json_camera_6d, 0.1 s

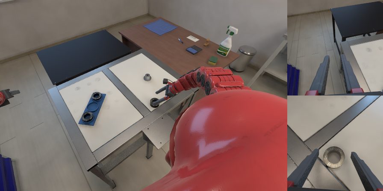R 85 14 925, -64 37 67, 21 -76 62, 80. L -639 -10 684, -35 -14 92, 88 -39 28, 27. Camera 796, 0 -64 -77
{"right": {"position": [0.085, 0.014, 0.925], "rotation": [-0.738, -0.538, -0.408, 0.206, -0.755, 0.622], "gripper": 0.080}, "left": {"position": [-0.639, -0.010, 0.684], "rotation": [-0.319, -0.911, -0.261, 0.880, -0.387, 0.276], "gripper": 0.027}}

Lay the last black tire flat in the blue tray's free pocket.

{"right": {"position": [0.080, 0.021, 0.934], "rotation": [-0.737, -0.538, -0.409, 0.206, -0.755, 0.622], "gripper": 0.080}, "left": {"position": [-0.638, -0.010, 0.684], "rotation": [-0.319, -0.911, -0.261, 0.880, -0.387, 0.275], "gripper": 0.027}}
